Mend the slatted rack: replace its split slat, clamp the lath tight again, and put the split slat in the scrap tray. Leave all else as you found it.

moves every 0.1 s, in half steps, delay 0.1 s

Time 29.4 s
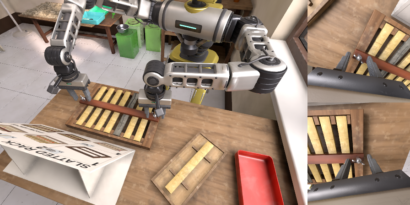C551 R420630361500600500400500510050e433549427 L499630337500600500400500509050e571571329

R503500499499582502500e503496499 L500498500500584500500
R500500500500550500500 L500500500500550500500
hold
R500500500500502500500 L498500499500502500500
hold
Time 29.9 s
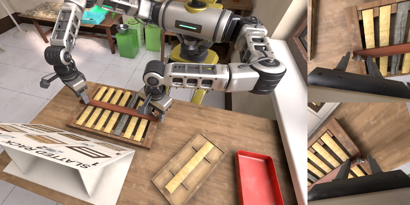C551 R420630361500600500424500565050e434548427 L499630337500600500423500564050e571572329

L500500500
hold
hold
R500500500500500500484 L500500500500500500484
hold
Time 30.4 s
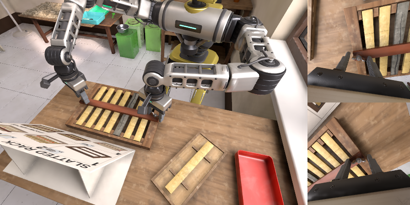C551 R420630361500600500424500565050e434548427 L499630337500600500424500564050e571572329

hold
hold
R500500500500488500497 L500500500500480500500
R500500500500464500500 L500500500500448500497
R500500500500446500500 L500500500500420500500
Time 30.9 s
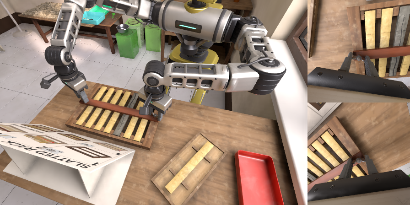C551 R420630361500600500419500559037e434548427 L499630337500600500417500555037e571572329

R501500498500434500500 L500500500500402500500
R501500498500428500500 L500500500500392500500
R499500497500428500500 L500498500500390500500e499488502
R499500497500428500500 L500498500500390500500
R498500499500428500500 L500498500500390500500
